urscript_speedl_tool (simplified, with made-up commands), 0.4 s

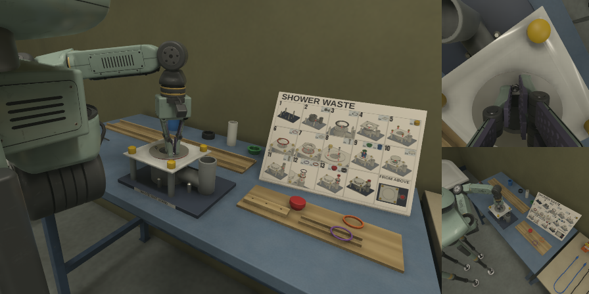R -114 282 668, 0 100 0, -91 0 -41, 8. Base. Camera 1252, 3 37 93, 100 -7 0

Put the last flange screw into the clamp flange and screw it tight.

speedl(in_tool([0.004, -0.012, 0.000, 0.00, 0.00, 2.24]), a=5)
rq_move(255)
set_base([0.000, 0.000, 0.000])
